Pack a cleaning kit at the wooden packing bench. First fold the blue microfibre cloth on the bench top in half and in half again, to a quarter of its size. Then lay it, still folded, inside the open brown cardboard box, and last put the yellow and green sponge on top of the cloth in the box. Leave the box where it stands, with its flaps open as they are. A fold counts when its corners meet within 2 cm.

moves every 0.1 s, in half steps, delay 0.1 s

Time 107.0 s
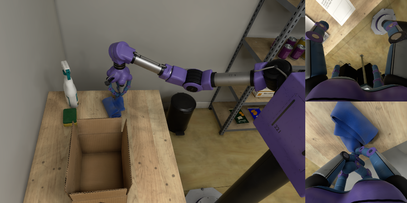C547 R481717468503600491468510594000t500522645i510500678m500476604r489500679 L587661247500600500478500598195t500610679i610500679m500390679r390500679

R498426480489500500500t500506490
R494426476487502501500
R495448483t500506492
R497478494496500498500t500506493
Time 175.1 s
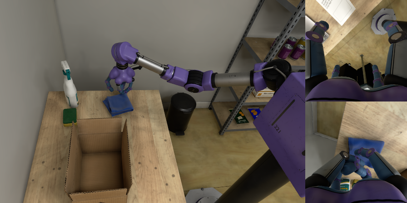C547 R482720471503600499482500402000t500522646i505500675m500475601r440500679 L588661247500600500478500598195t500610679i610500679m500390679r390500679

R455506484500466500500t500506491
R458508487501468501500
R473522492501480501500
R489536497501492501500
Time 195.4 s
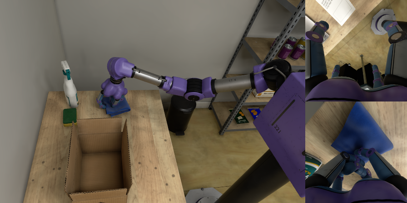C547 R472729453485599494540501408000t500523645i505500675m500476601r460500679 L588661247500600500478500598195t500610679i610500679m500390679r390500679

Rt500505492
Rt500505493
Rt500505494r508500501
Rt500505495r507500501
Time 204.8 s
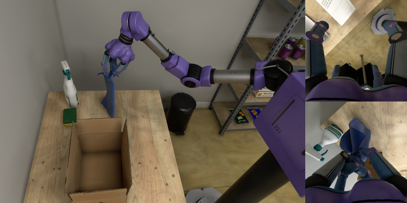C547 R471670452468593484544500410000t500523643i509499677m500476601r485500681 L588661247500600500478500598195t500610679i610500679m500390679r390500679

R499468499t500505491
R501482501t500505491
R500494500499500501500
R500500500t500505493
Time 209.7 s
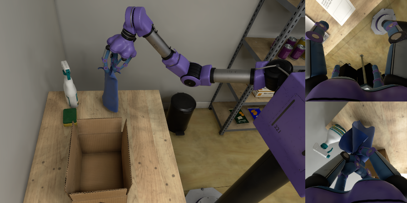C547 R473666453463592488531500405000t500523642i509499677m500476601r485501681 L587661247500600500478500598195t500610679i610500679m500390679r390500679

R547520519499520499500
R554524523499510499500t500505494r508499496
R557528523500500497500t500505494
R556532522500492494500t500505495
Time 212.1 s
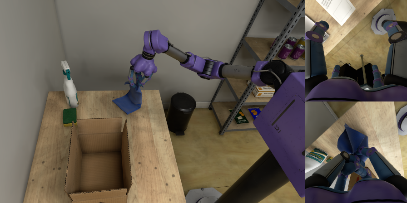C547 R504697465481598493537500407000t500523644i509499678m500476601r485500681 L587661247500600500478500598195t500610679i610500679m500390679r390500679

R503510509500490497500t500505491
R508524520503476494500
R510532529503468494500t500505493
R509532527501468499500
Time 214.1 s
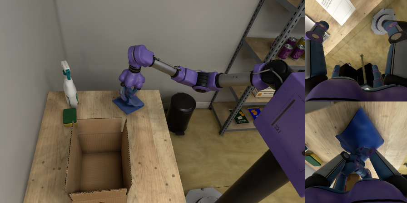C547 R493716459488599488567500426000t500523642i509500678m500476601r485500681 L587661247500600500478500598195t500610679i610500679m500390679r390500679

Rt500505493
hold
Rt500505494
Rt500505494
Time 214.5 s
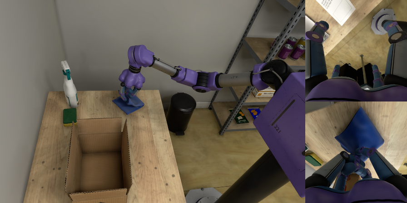C547 R493716459487599488567500426000t500523642i509500678m500475601r485500681 L587661247500600500478500598195t500610679i610500679m500390679r390500679

Rt500505495
R500502500
R496512496t500505491
R490522493t500505491
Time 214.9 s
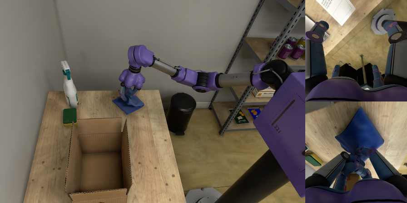C547 R493717459487599489567500426000t500523644i509500678m500476601r485500681 L587661247500600500478500598195t500610679i610500679m500390679r390500679

R490528493
R492530491t500505493
R495530494
R496526496t500505494
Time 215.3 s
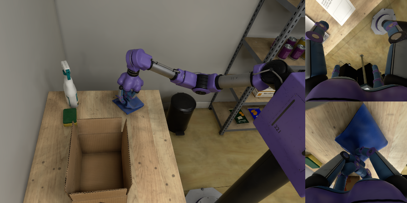C547 R491723457488599488568500426000t500523642i509500678m500475601r485500681 L588661247500600500478500598195t500610679i610500679m500390679r390500679

R499514499t500505494
Rt500505495
R500500500
Rt500505491
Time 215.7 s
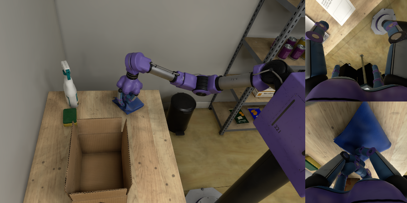C547 R491725457488599488567500426000t500523644i509500678m500476601r485500681 L587661247500600500478500598195t500610679i610500679m500390679r390500679

R500504500t500505491
R499512501
R497518503t500505493
R499514501
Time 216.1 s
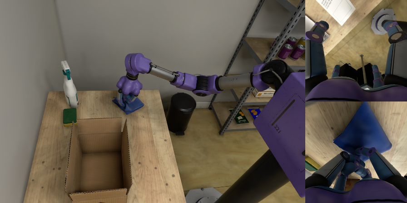C547 R490727457488599488567500426000t500523642i509500678m500475601r485500681 L587661247500600500478500598195t500610679i610500679m500390679r390500679

Rt500505494
Rt500505494
Rt500505495
Ri500500501r493500501
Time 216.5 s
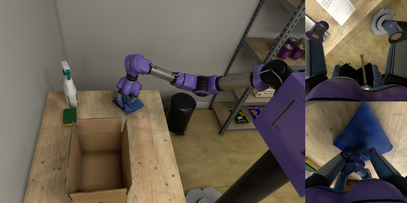C547 R490728457488599488567500426000t500523644i509500678m500476601r485500681 L587661247500600500478500598195t500610679i610500679m500390679r390500679

Rt500505491
Rt500505491r493500500
Ri501500501r493500500
Rr493500500
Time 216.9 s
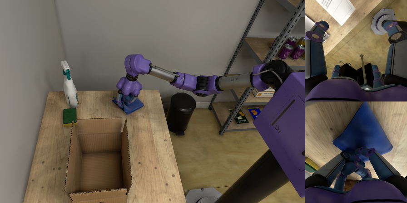C547 R490728457488599489567500426000t500523642i509500678m500475601r478500681 L587661247500600500478500598195t500610679i610500679m500390679r390500679

Rr493500500
Rt500505494r493500500
Rt500505494r493500499
Rt500505495r493500499
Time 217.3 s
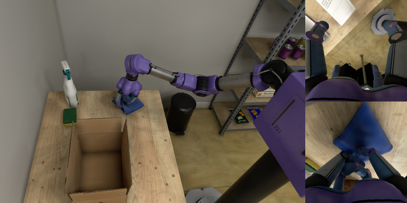C547 R490728457488599489567500426000t500523643i509500678m500475600r469500681 L588661247500600500478500598195t500610679i610500679m500390679r390500679

Rt500505495r493500499
Rt500505495r493500499
Rr493500499
Rr494500499
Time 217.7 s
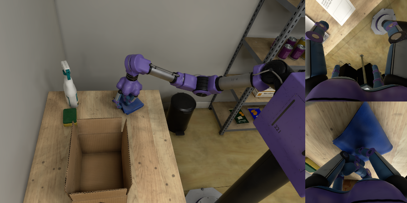C547 R490728457487599488567500426000t500523646i509500678m500475601r462500679 L587661247500600500478500598195t500610679i610500679m500390679r390500679

Rt500506492
Rt500506492
hold
hold
R500478500t500505493
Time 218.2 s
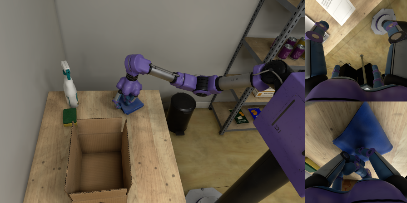C547 R490728457488599488567500426000t500523645i509500678m500475601r458500679 L587661247500600500478500598195t500610679i610500679m500390679r390500679

R499456501499504499500t500505494
R497444506499516496500t500505494
R497446508500528492500
R495456510502534490500
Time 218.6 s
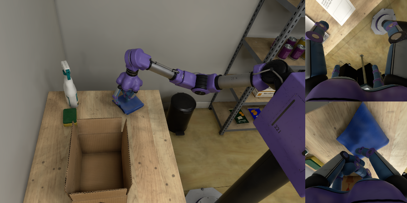C547 R490718458489599489559498419000t500522647i509500679m500475600r458500679 L587661247500600500478500598195t500610679i610500679m500390679r390500679

R495470510502534490500
R494482511500534492500t500506492
R494488511500536492500t500506491
R495492510500536492500
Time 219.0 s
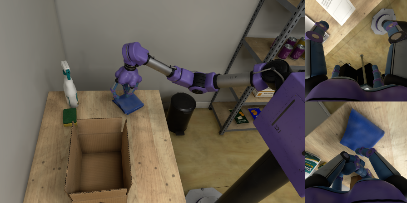C547 R489713460493599492536495407000t500523645i510500679m500476601r458500679 L587661247500600500478500598195t500610679i610500679m500390679r390500679

R497498511503534492500t500505492
R497502511503534492500t500505493
R495512510503534492500t500505494
R495528510504534493500t500505495
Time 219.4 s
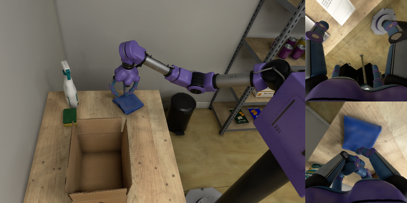C547 R489714463497600495510495401000t500523645i510500679m500475600r458500679 L588661247500600500478500598195t500610679i610500679m500390679r390500679

R497540508506532495500
R500532506504520496500
R500512503501508499500t500506491
hold
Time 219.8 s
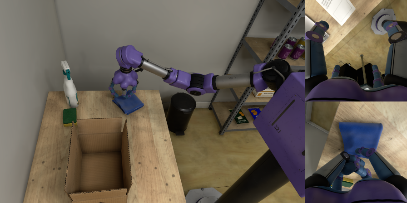C547 R488719464500600497495497400000t500523646i510500679m500476601r458500679 L587661247500600500478500598195t500610679i610500679m500390679r390500679

hold
hold
Rt500505493i507500501r495500500
Rt500505494
Rt500505494i507500501
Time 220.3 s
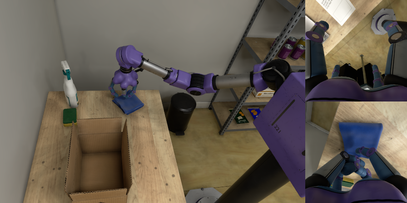C547 R488719464500600497495497400000t500523646i514500679m500475600r455500679 L587661247500600500478500598195t500610679i610500679m500390679r390500679

Ri507500501
Ri507500500
Rt500505492i507500501
Rt500505491i507500500
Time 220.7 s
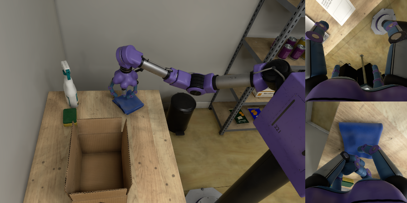C547 R488719464500600497495497400000t500523645i521500680m500476601r453500679 L587661247500600500478500598195t500610679i610500679m500390679r390500679

Ri507500500
Rt500505493i507500500
Ri507500500
Rt500505494i507500499
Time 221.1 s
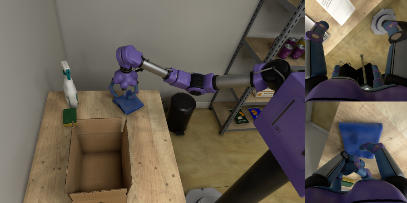C547 R488719464500600498495497400000t500523645i529500680m500475600r453500679 L587661247500600500478500598195t500610679i610500679m500390679r390500679

Rt500505495i507500499
R500504500i507500499
R501526499501500499500i507500499
R504546499503502500500t500506492i508500500
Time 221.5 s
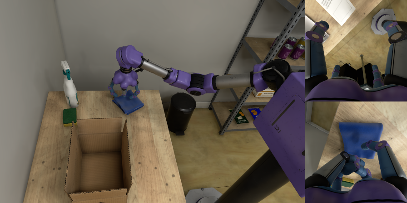C547 R488721464500600498495498400000t500523646i537500678m500476601r453500679 L588661247500600500478500598195t500610679i610500679m500390679r390500679

R503548497503502500500t500506491i510500500
R501536499503500500500i508500501
R500520500t500505493
hold
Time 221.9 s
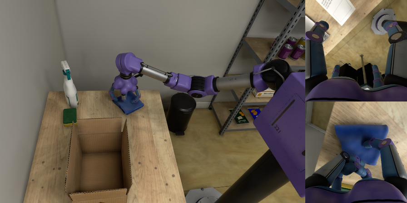C547 R489729464500600500494500400000t500523645i544500678m500475601r453499679 L587661247500600500478500598195t500610679i610500679m500390679r390500679

Rt500505494
Rt500505494
Ri493500502r507500502
Ri493500501
Rt500505492i493500502
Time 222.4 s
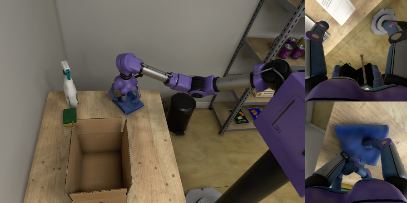C547 R489729464500600500494500400000t500523646i543500679m500476601r455500680 L588661247500600500478500598195t500610679i610500679m500390679r390500679

Rt500505492i491500500r509500500
Rt500505492i490500499r510500499
Rr510500499
Ri495500499r507500499
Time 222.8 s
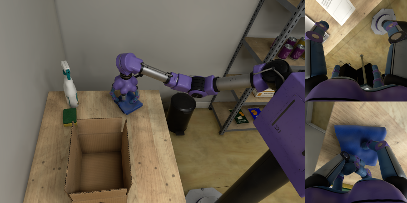C547 R489728464500600500494500400000t500523644i533500680m500475601r465500680 L588661247500600500478500598195t500610679i610500679m500390679r390500679

Rt500505494
Rt500505495
hold
hold
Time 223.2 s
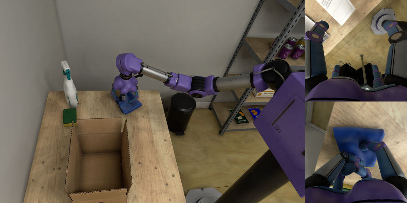C547 R489729464500600500494500400000t500523646i531500679m500475601r469500679 L588661247500600500478500598195t500610679i610500679m500390679r390500679

Rt500506492
Rt500506491
Ri493500500r507500500
Rt500505492
Rt500505493i493500500r507500500
Rt500505494i493500500r507500500
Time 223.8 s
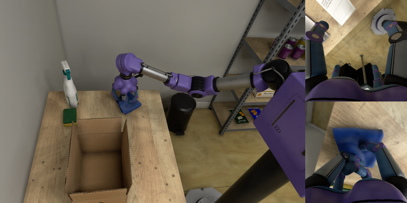C547 R489729464500600500494500400000t500523645i526500680m500475601r474500679 L588661247500600500478500598195t500610679i610500679m500390679r390500679

Rt500505495i493500500r507500500
Ri493500500r507500500
Ri493500499r507500499
Rt500506491i492500499r507500499
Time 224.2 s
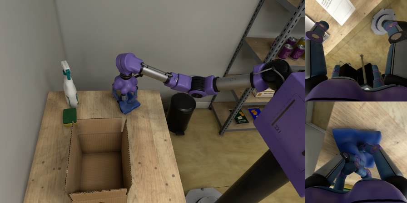C547 R489728464500600500494500400000t500523646i521500681m500476601r480500680 L588661247500600500478500598195t500610679i610500679m500390679r390500679

Ri491500498r508500498
Ri490500497r509500497
Ri488500495r511500496
Rt500505494i488500495r511500496
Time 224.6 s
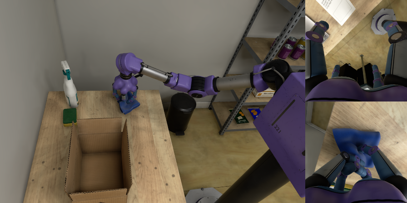C547 R489728464500600500494500400000t500523645i518500681m500475601r483500681 L588661247500600500478500598195t500610679i610500679m500390679r390500679

Ri488500495r512500495
Rt500505493i487500494
Rt500505492
R503502500t500505492
R506480500493500501500t500505492
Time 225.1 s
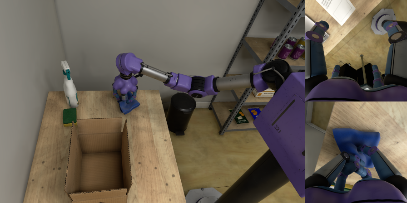C547 R489728464500600500494500400000t500523644i517500681m500476601r484499681 L588661247500600500478500598195t500610679i610500679m500390679r390500679

R507460502487500501500t500505492i488500494
R510444502486500502500
R511438500486500502500t500505494
R515432502483500502500
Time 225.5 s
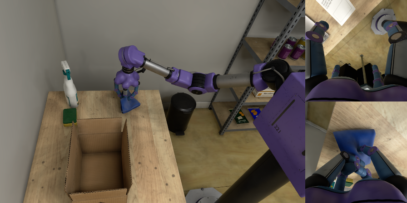C547 R491718464498600491494491401000t500523644i517500681m500475600r484499681 L587661247500600500478500598195t500610679i610500679m500390679r390500679

R517426503481502504500t500505495
R518420502481504504500t500505494
R518428499484506504500t500505491
R510456499490504501500t500505491
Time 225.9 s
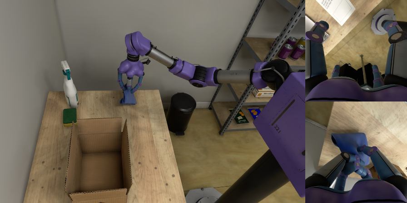C547 R494702463494598479492479403000t500523644i517500681m500476601r483500681 L587661247500600500478500598195t500610679i610500679m500390679r390500679

R503486500496502498500
Rt500505492
Rt500505493
Rt500505494
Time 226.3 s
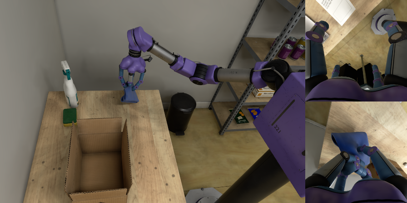C547 R495700463494597477491477403000t500523642i517500681m500475601r483500681 L588661247500600500478500598195t500610679i610500679m500390679r390500679

hold
Rt500505494
Rt500505495
Rt500505494
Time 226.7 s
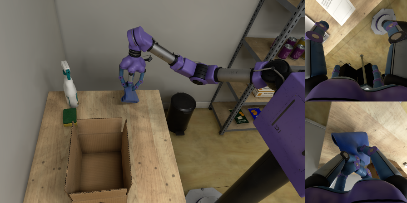C547 R495700463494597477491477403000t500523644i517500681m500476601r483500681 L587661247500600500478500598195t500610679i610500679m500390679r390500679

Rt500505491
Rt500505491
hold
R496496496500504500500
R478484479497516500500t500505493
R460474463494530500500t500505494
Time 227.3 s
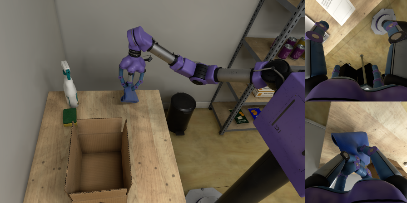C547 R493699462493597477486476404000t500523643i517500681m500475601r483500681 L588661247500600500478500598195t500610679i610500679m500390679r390500679

R452468454494536500500
R449464452496538498500t500505494
R449460449497538500500t500505495
R448458444497538500500t500505494
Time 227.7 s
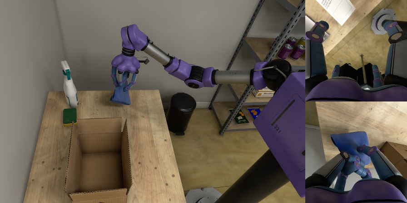C547 R482691451488596476461473412000t500523644i517499681m500476601r483501681 L587661247500600500478500598195t500610679i610500679m500390679r390500679

R448454442499538499500t500505491
R448450439501538499500t500505491
R450446435503538500500
R454440431501538499500
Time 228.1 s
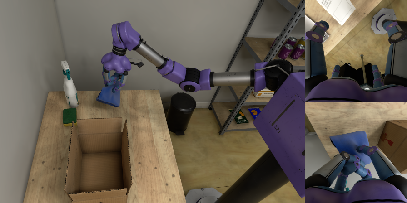C547 R471681439483596480437474427000t500523642i517498681m500476601r483501681 L587661247500600500478500598195t500610679i610500679m500390679r390500679

R459436429503538497500
R463432428504538496500t500505494
R470430427504536496500
R476428424504536496500t500505495
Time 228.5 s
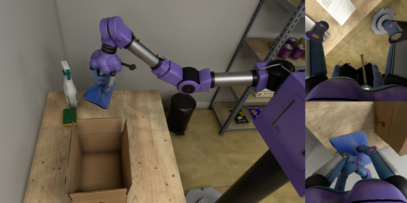C547 R463667424482597486419478446000t500523644i516498681m500475600r483502681 L587661247500600500478500598195t500610679i610500679m500390679r390500679

R483428423504536496500t500505495
R491426423504538496500
R500426424504538496500t500505492
R506428421503536497500
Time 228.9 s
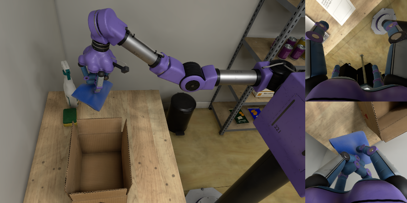C547 R460652408484598494406483470000t500523645i516497681m500476601r483503681 L588661247500600500478500598195t500610679i610500679m500390679r390500679

R511432418501536499500
R517434419501538501500t500505492
R521440417501538501500
R523448416500536503500t500505494
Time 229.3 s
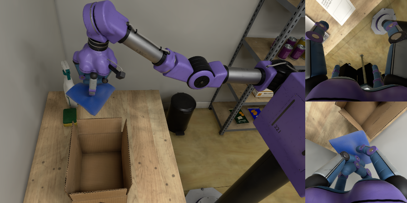C547 R464638391483599500401483496000t500523643i516497681m500475601r484503681 L588661247500600500478500598195t500610679i610500679m500390679r390500679

R524458415500536506500
R527468415500538506500t500505495
R527478415501538507500
R527488417501536507500t500505491
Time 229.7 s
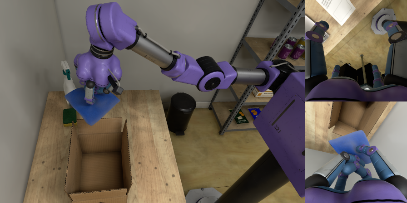C547 R469630373480598505405479523000t500523644i516496681m500476601r484503681 L587661247500600500478500598195t500610679i610500679m500390679r390500679

R527504420500536508500t500505492
R524520426498536507500t500505491
R518550437499534501500
R512564451499530499500t500505493
